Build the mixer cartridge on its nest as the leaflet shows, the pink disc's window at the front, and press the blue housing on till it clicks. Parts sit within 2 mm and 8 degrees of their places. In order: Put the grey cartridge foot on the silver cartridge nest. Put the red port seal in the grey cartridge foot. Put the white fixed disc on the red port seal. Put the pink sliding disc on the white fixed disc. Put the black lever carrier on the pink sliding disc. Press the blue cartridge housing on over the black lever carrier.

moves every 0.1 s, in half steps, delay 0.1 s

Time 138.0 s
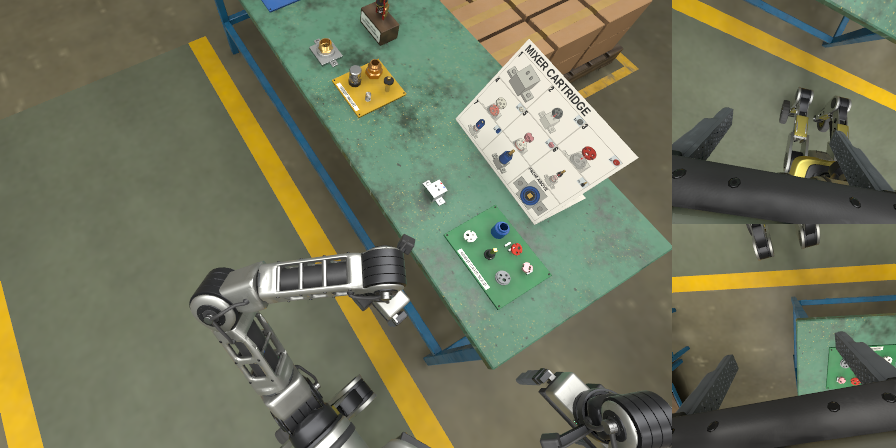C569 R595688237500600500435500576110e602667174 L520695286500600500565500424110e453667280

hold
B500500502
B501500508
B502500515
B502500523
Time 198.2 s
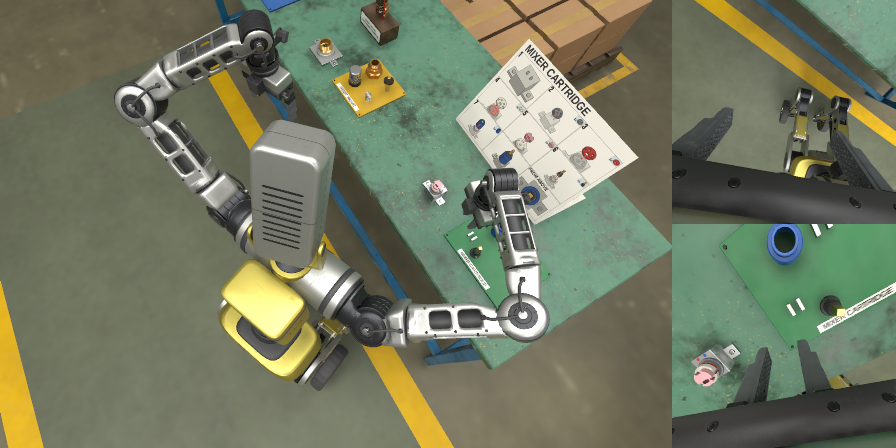C569 R593743345500600501516501401030e592691271 L464695403500600500579500438110e399667385

R526504447498514500500
R525512451498514500500e498516457
R522520456498514500500
R515524470500508498500
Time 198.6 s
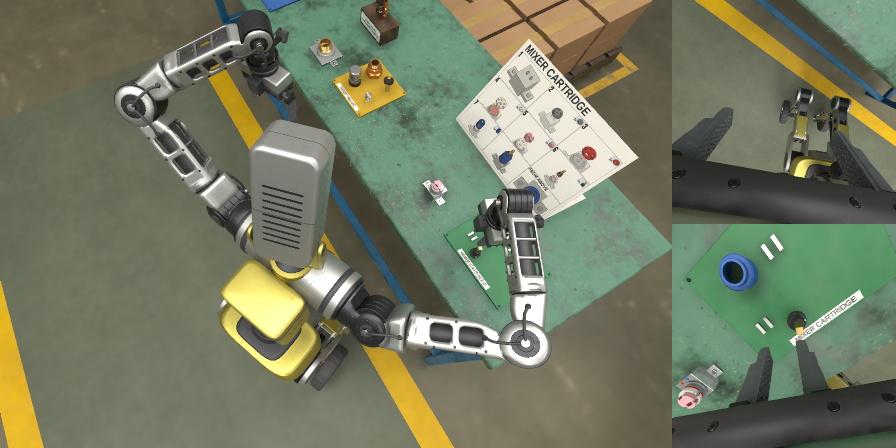C569 R599745333499600500505500400028e592695261 L464695403500600500579500438110e399667385

R507522486500504498500
R503514495
hold
hold
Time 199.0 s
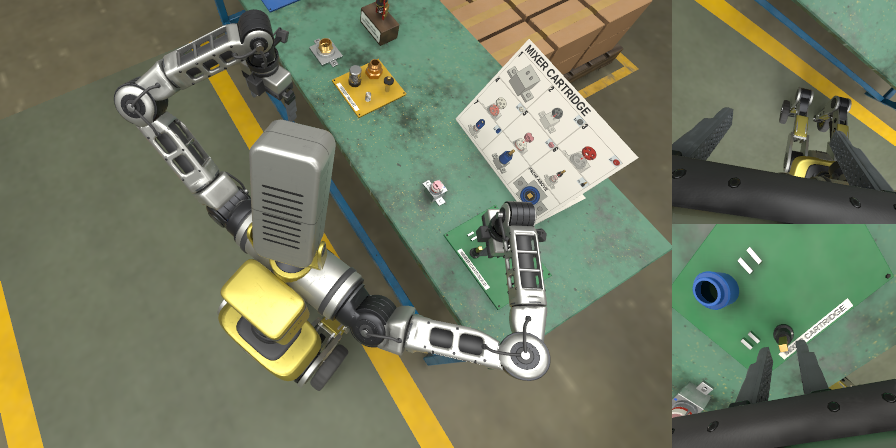C569 R600749330500600500502500400028e592697259 L464695403500600500579500438110e399667385

hold
R499504502
R499508502500500500496
R500514500
R500520500500500500493
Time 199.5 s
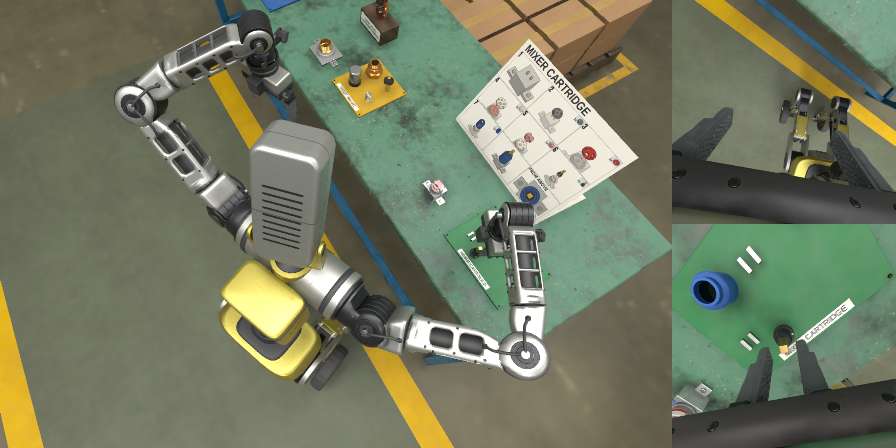C569 R600750331500600500502500400024e592698259 L464695403500600500579500438110e399667385

R498522500
R498518500
R500514500
R500512500e504514499
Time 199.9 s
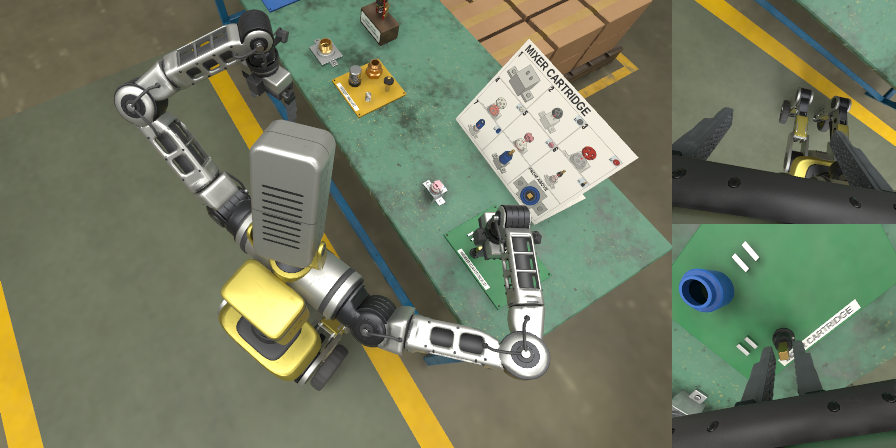C569 R600754331500600500502500400021e592699259 L464695403500600500579500438110e399667385

hold
hold
hold
R500500502500500500492
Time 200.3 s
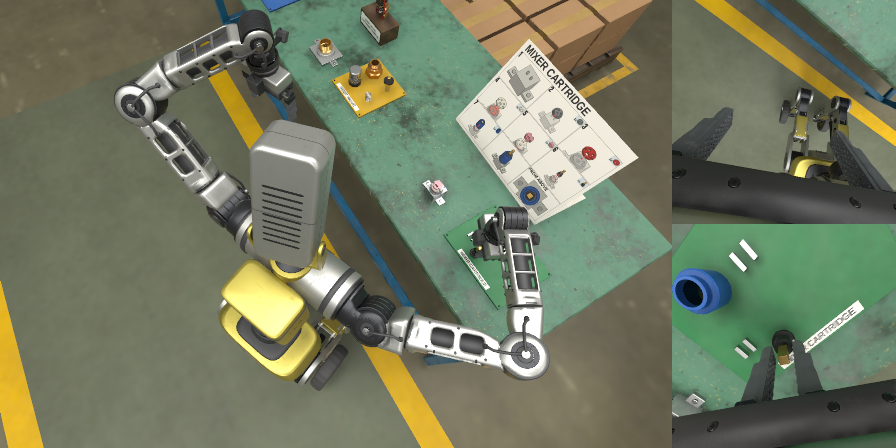C569 R600756331500600500502500400021e593700259 L464695403500600500579500438110e399667385

hold
R500500500500500500493
R500500500500500500495
R500500500500500500496
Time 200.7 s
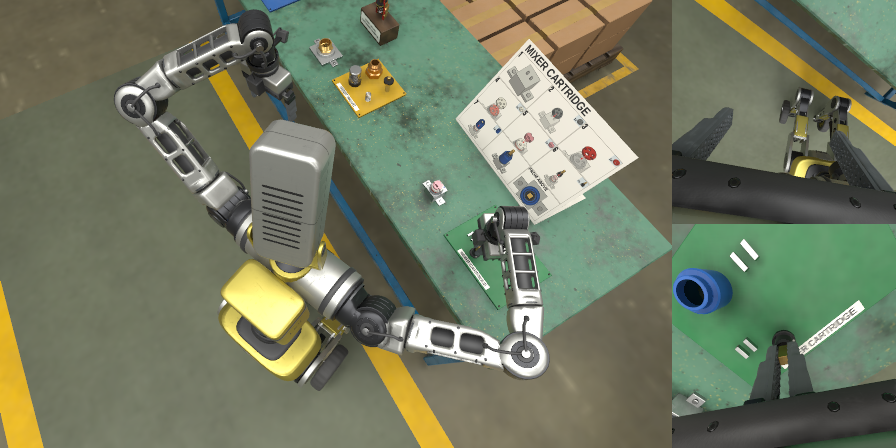C569 R600756331500600500502500400009e593700259 L464695403500600500579500438110e399667385

hold
R500500500500500500496
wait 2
R502490500
R500478500500498500500
R497470505500492500500
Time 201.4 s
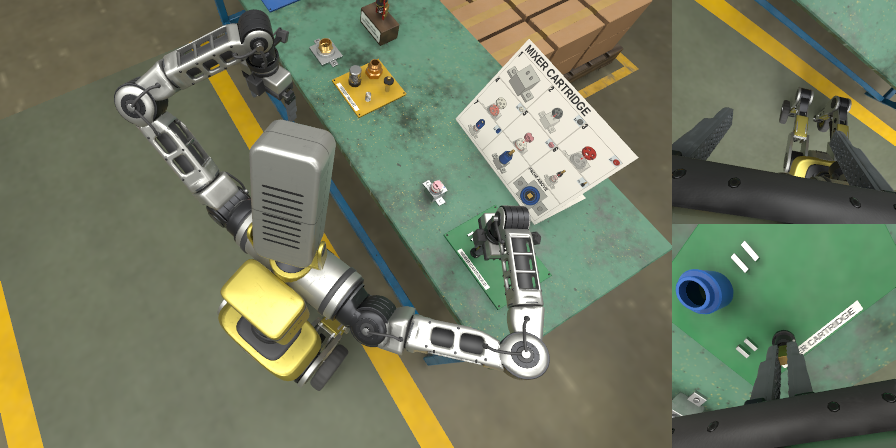C569 R600753331500600500502500400009e593700259 L464695403500600500579500438110e399667385

R496466509500484500500
R493466516500474500500
R490470521500468500500
R487472524500466500500
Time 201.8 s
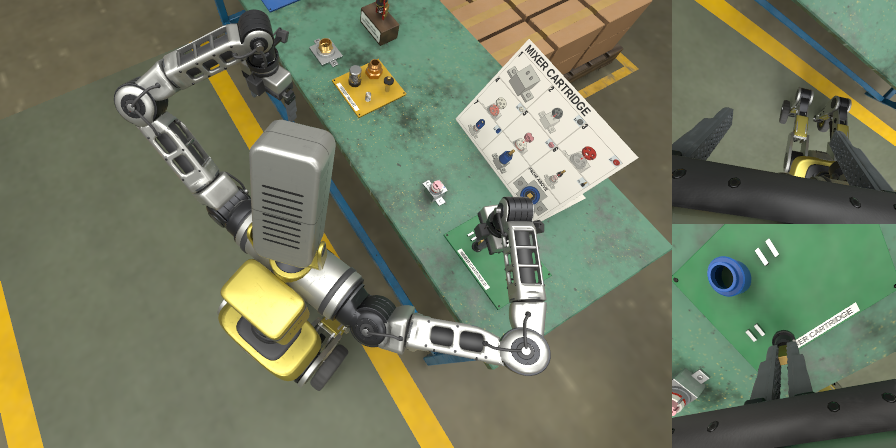C569 R598746334500600500520500402009e593697262 L464695403500600500579500438110e399667385

R487472524500464500500
R487480526500466500500
R486488528500466500500
R486494528500466500500
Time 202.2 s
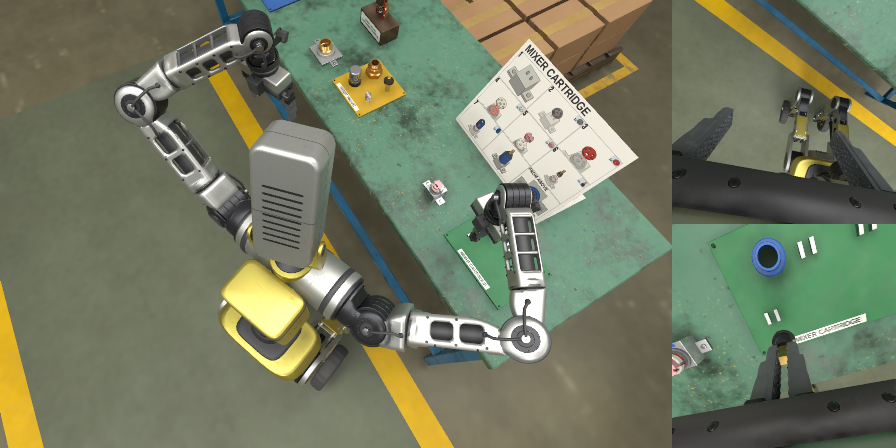C569 R595742340500600500546500411009e593694268 L464695403500600500579500438110e399667385

R487496526500466500500
R487496526500466500500e497488523
R487498526500466502500e497488523
R487498526500466502500
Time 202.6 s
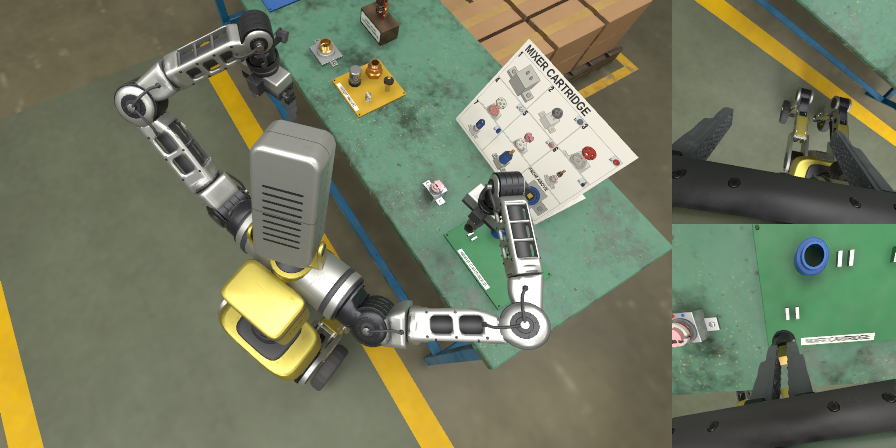C569 R593741346500600500568500427009e592692274 L464695403500600500579500438110e399667385

R487498526500464500500
R487496526502464500500
R487496526502466500500
R487496526500466500500
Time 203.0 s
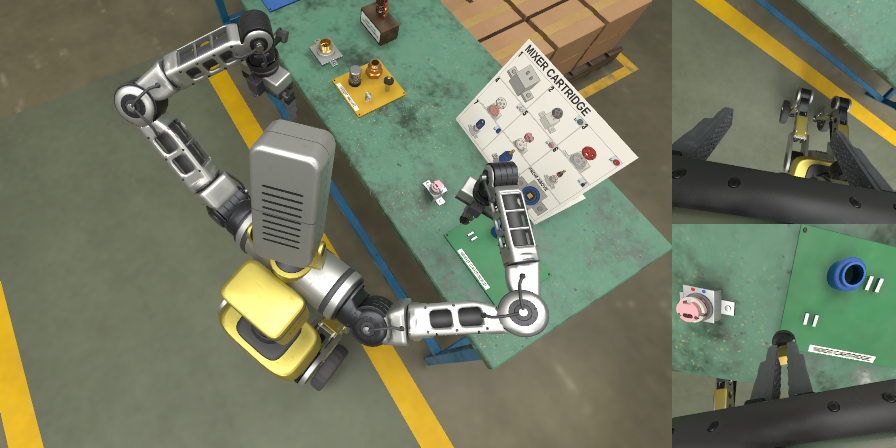C569 R590740351500600500585500448009e592691279 L464695403500600500579500438110e399667385

R486496528500466500500
R486496528500466500500
R487496526500466500500
R487496526500466500500
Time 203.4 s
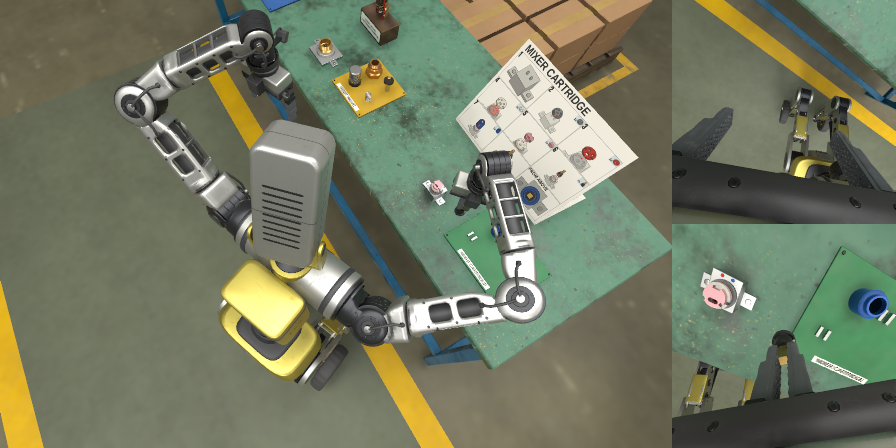C569 R587739357500600500596500472009e592690286 L464695403500600500579500438110e399667385

R486496526500466500500
R486496526500466500500
R487496526502466500500e491490525
R487496526502466500500e491492525
